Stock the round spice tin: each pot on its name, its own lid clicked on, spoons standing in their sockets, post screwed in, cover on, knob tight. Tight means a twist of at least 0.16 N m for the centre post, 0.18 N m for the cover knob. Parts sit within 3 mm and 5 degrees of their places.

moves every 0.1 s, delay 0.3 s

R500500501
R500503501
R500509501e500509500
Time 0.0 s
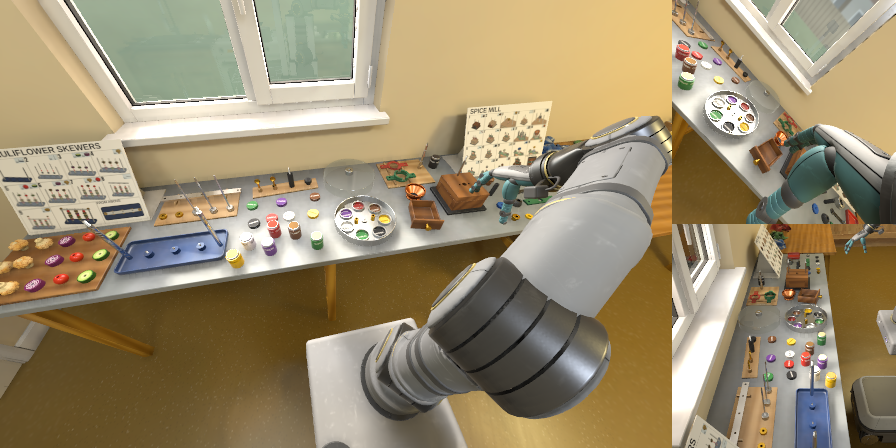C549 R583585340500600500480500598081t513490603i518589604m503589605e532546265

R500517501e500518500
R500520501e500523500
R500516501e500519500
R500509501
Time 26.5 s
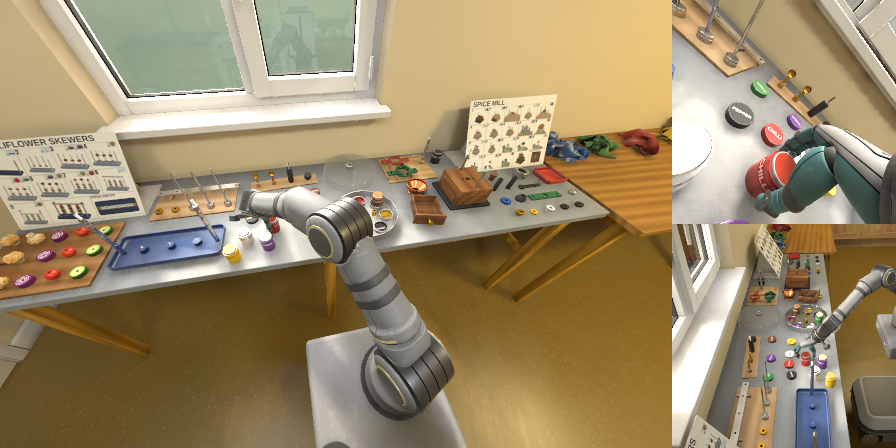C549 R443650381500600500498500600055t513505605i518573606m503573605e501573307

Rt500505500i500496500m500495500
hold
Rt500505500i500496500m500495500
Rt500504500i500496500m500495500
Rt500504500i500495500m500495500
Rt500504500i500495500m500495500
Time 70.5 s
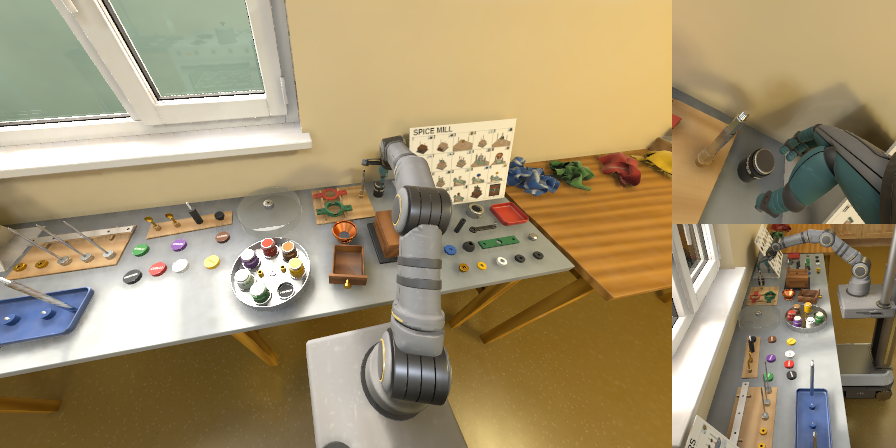C550 R543638423500600499516501599055t512505605i518573605m503573605e538580320

hold
R500504500
hold
hold
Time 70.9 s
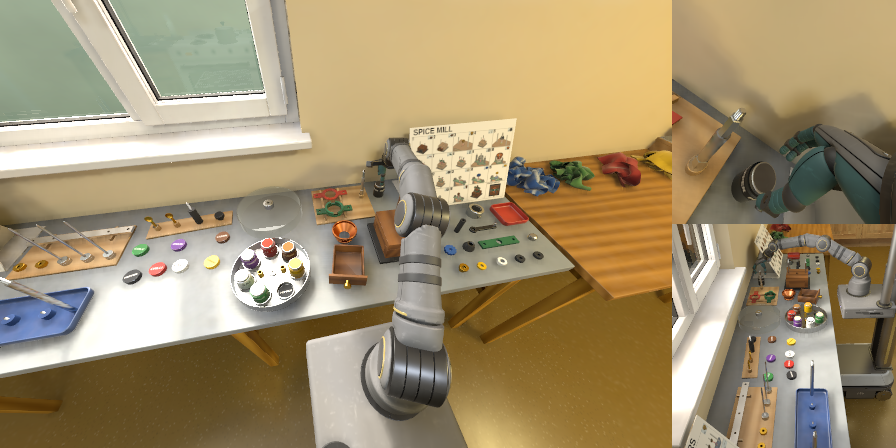C550 R543641427500600500506500600055t512505605i518573605m503573605e541586323

hold
R500506500
R500514500
R500521500
R500523500
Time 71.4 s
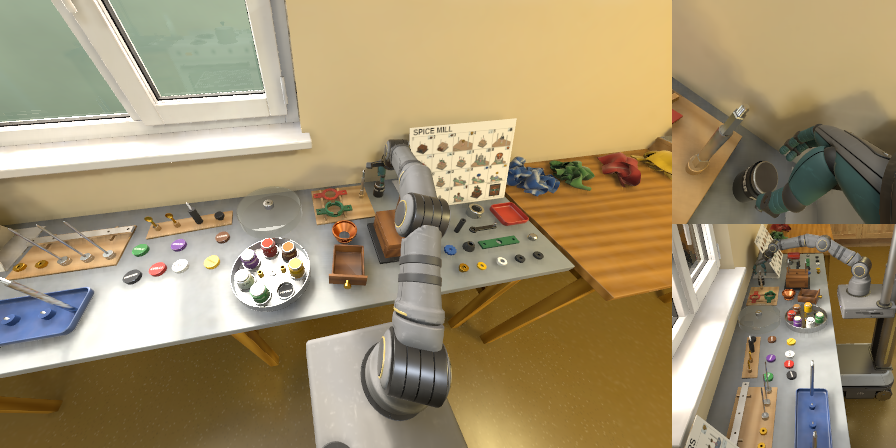C550 R543642427500600500506500600055t512505605i518573605m503573605e541585323

R501519500
R501514500
hold
R500504500
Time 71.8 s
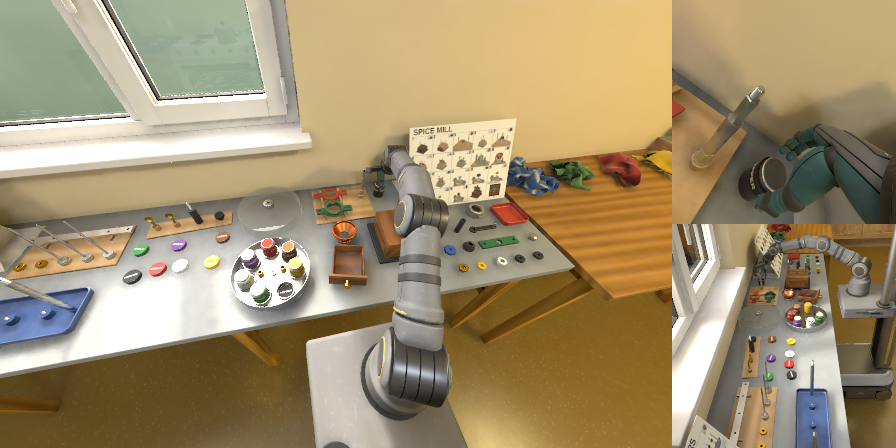C550 R543649427500600500506500600055t512505605i518573605m503573605e541587324

hold
hold
hold
Rt500502500i500497500m500497500
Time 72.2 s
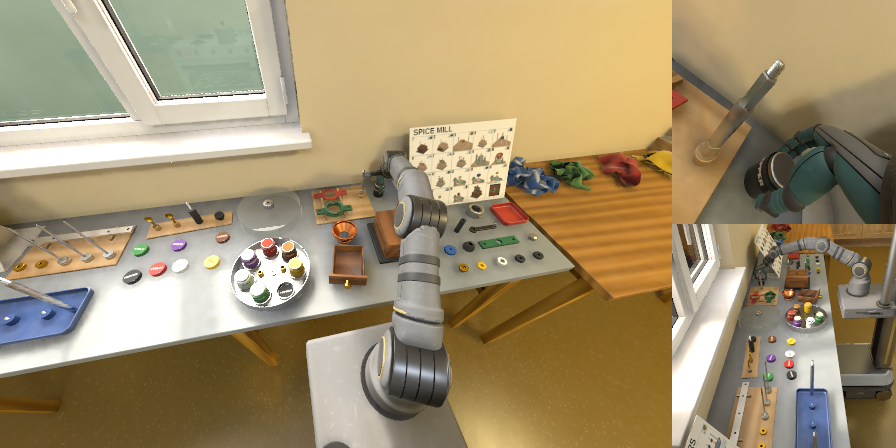C550 R543651427500600500506500600055t512505605i518573605m503573605e541588324

Rt500504500i500495500m500495500
Rt500505500
Ri500495500m500495500
Rt500504500i500495500m500495500
Rt500504500i500495500m500495500
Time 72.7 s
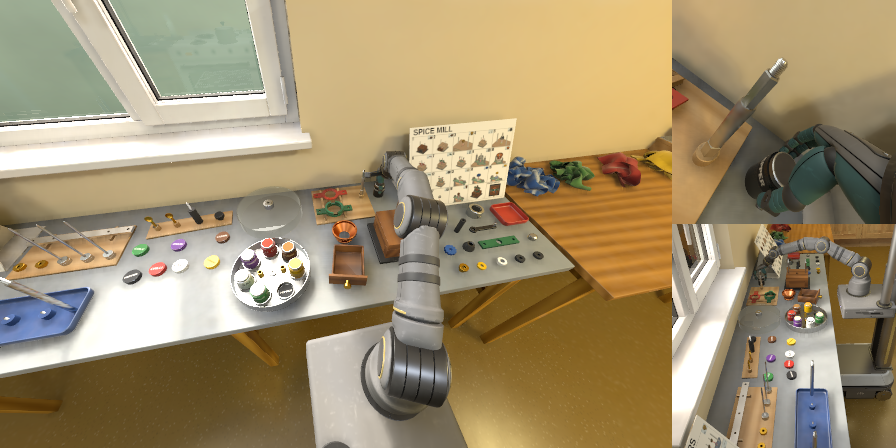C550 R543651427500600500506500600048t513508605i518569605m503569605e541588324

Rt500504500i500495500m500495500
Rt500499500i500499500m500495500
Rt500501500i500499500m500499500
Rt501509499i500495499m500498499
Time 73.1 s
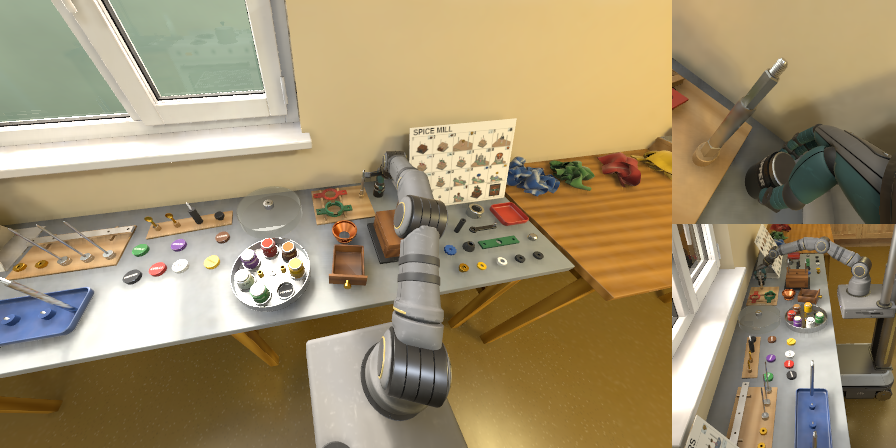C550 R543651427500600500506500600040t513511605i518564606m503563605e541588324

Rt501518497i500490498m500497499
Rt502522495i500487497m500494498
hold
Rt501521496i499485497m501492498
hold
R500495499
R500487497
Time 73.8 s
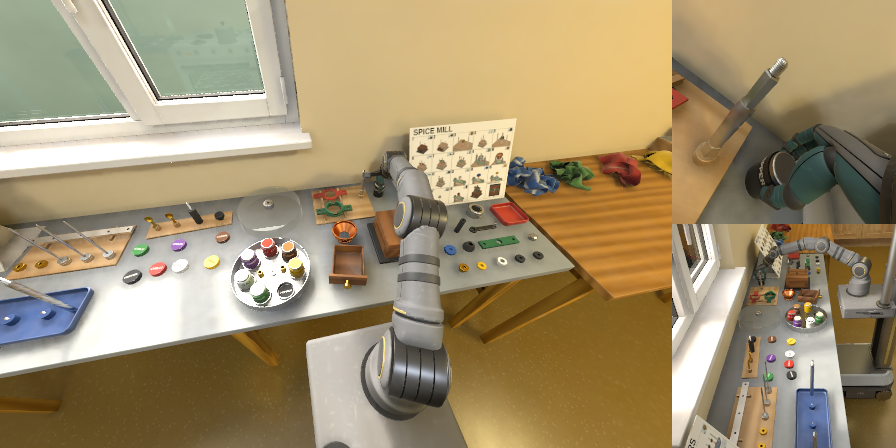C550 R543651427500600500506500600037t513514604i518563605m503563605e541588324

R500476488
R499466476
R499460463
R498459455
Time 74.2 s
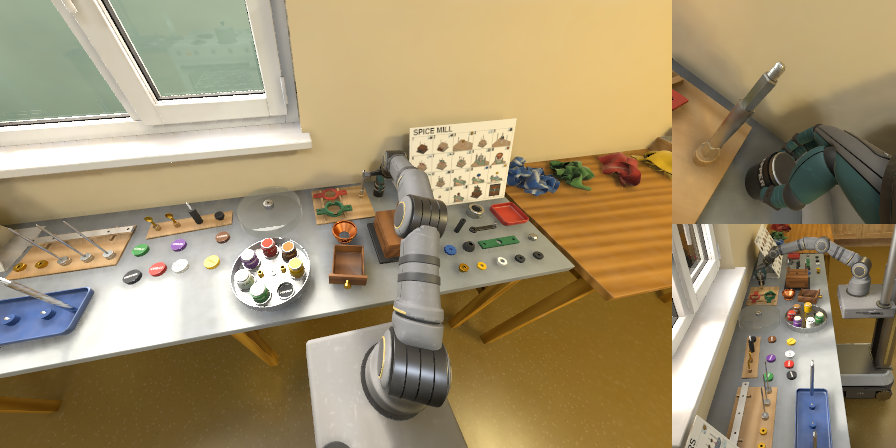C550 R543649427500600500506500600037t512513605i518562605m504562605e541585323

R498466457
R498478465
R499490477
hold
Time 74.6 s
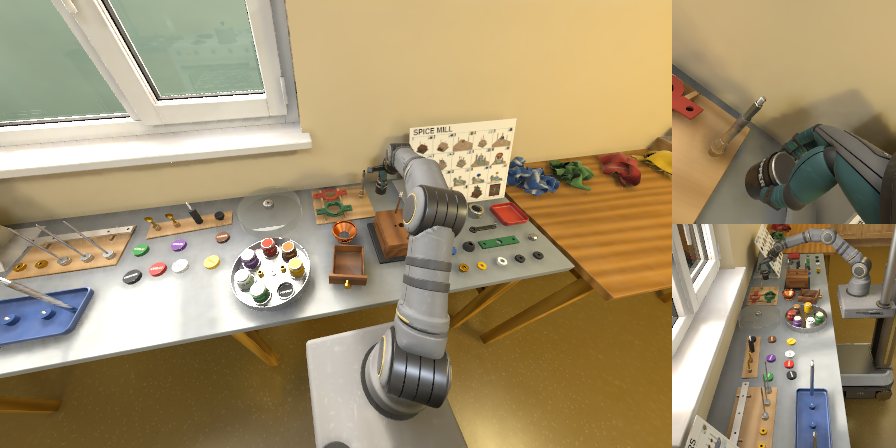C550 R542636415500600501506499600037t512513605i518562605m504562605e541569310

hold
R500499499
hold
hold
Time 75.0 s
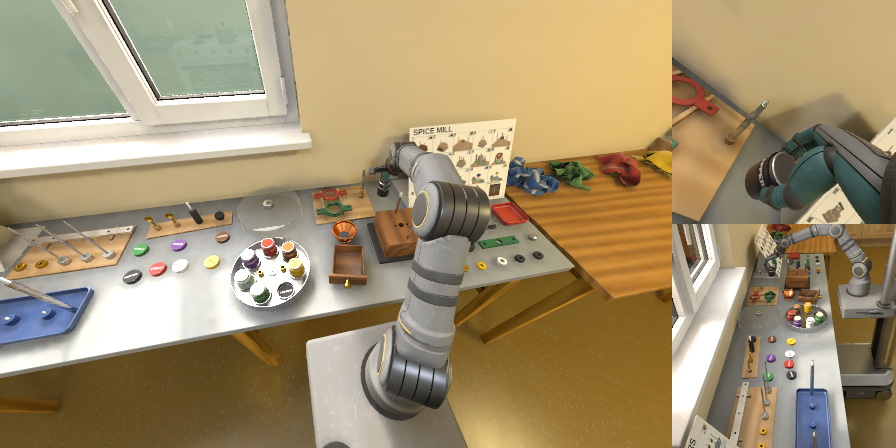C550 R542633407500600501506499600037t512513605i518562605m504562605e540564306

Rt502522495 B500502500
B500508500
B499516500
B499524500
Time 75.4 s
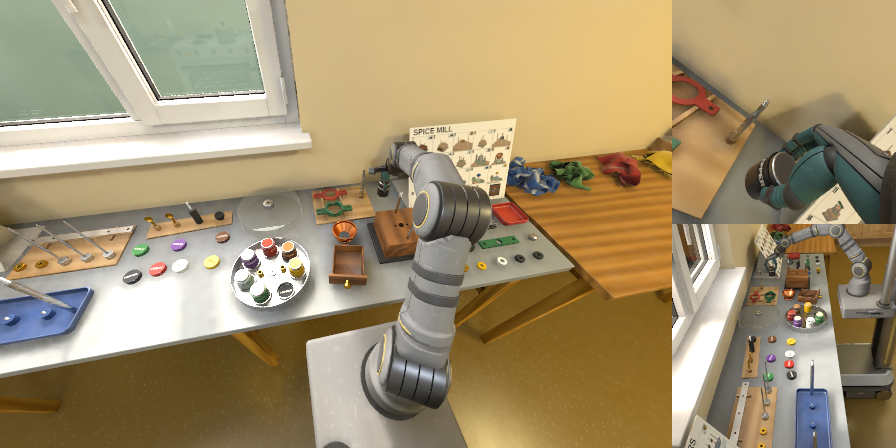C550 R542632407500600500506500600037t512513605i518562605m504562605e540564305

B499533500
B499540500
B498547499
B498553499
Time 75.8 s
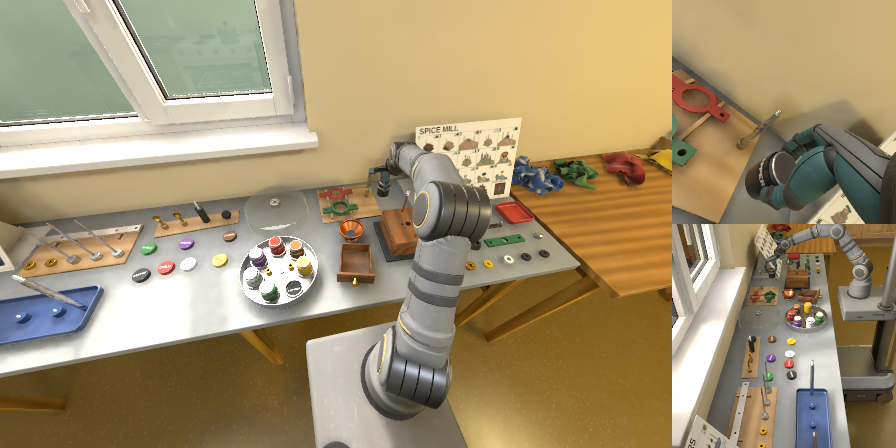C550 R538631409500600500506500600037t513513604i518563605m504562605e536562307

B498559500
B498563500
B497567499
B497569499
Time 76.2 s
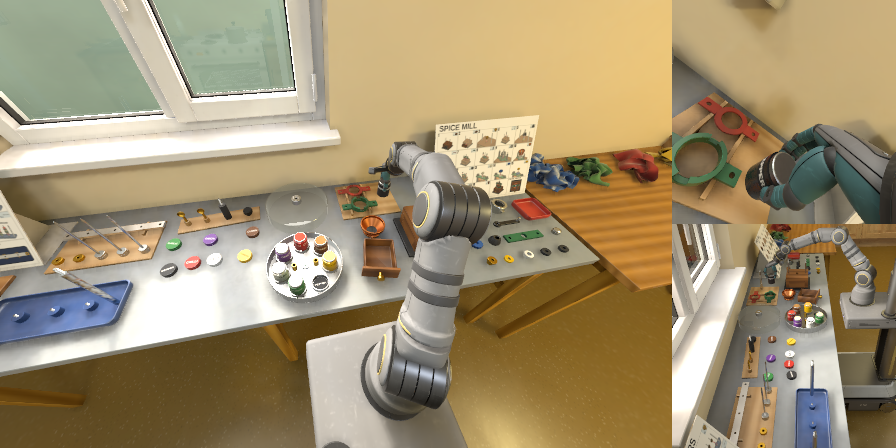C549 R537630410500600500506500600037t513513604i518563605m504562605e536562308

B497570500
B498571500
B498570499
B498568499
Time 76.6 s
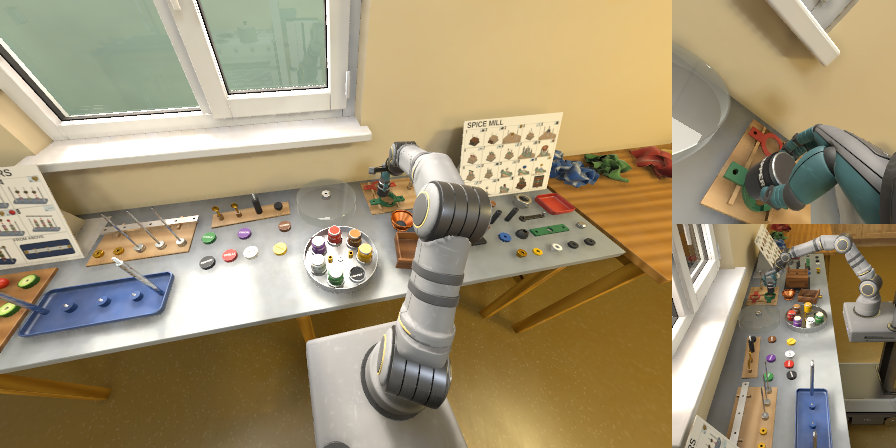C549 R535630408500600500506500600037t513513604i518563605m504562605e534562306

B497565500
B497561500
B498556499
B499550499
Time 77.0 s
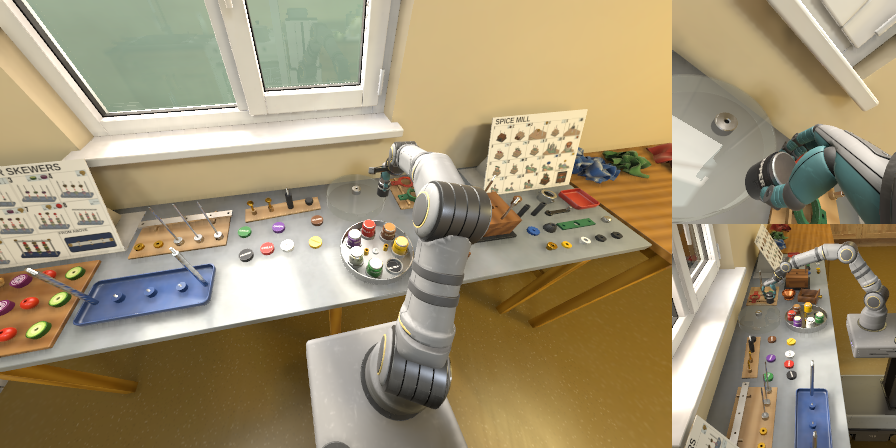C548 R538628409500600500506500600037t513513604i518563605m504562605e537560308

B499544500
B498537500
B498529500
B499521500
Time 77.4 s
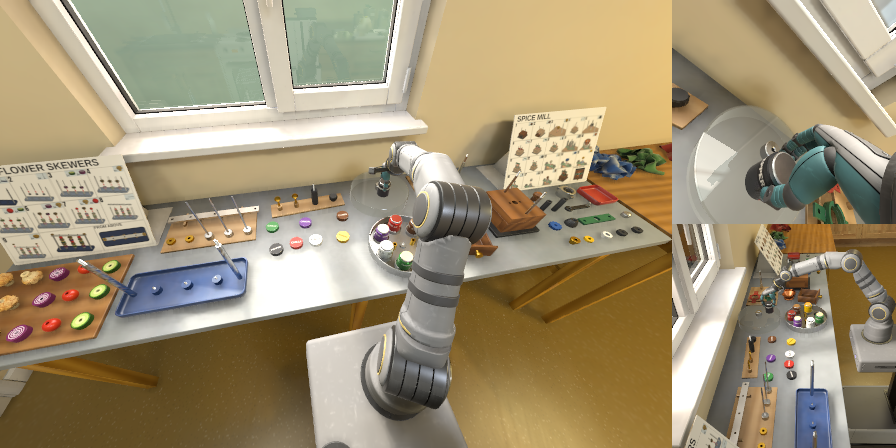C549 R537628408500600500507500600037t513513604i518563605m504562605e537560307

B500512500
Rt503522495
hold
hold
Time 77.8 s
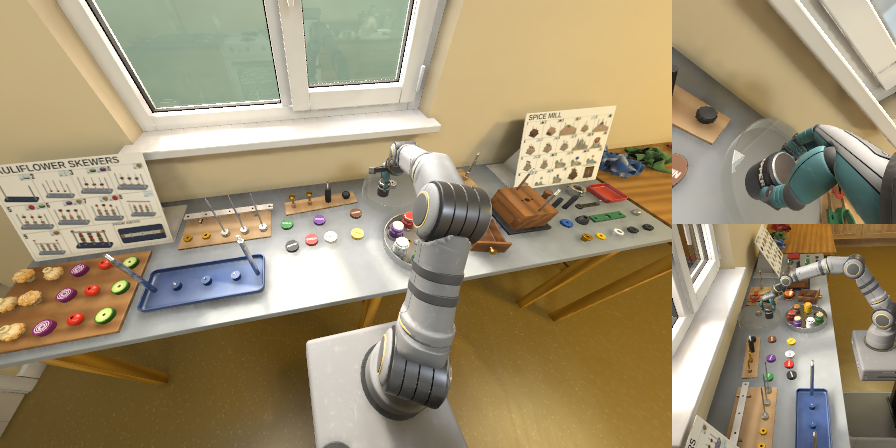C549 R541631407500600500507500600037t513513604i518563605m504562605e539563305

hold
R505499492
R512498482
R522497468500498500500
